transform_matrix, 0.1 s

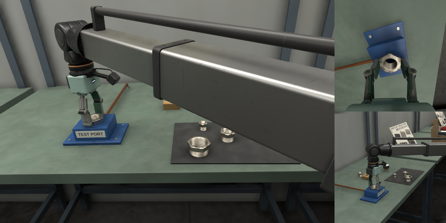R 715 -586 65, -1 0 -100, 21 98 0, 52. Base. Camera 443 -16 354, 8 -89 -44, -100 -6 -6
matrix: -0.977 0.213 -0.006 0.715 0.213 0.977 0.001 -0.586 0.006 -0.001 -1.000 0.065; gripper: 0.052
base: 0.000 0.000 0.000

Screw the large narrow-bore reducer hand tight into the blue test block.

matrix: -0.967 0.253 -0.006 0.715 0.253 0.967 0.001 -0.586 0.006 -0.001 -1.000 0.065; gripper: 0.042
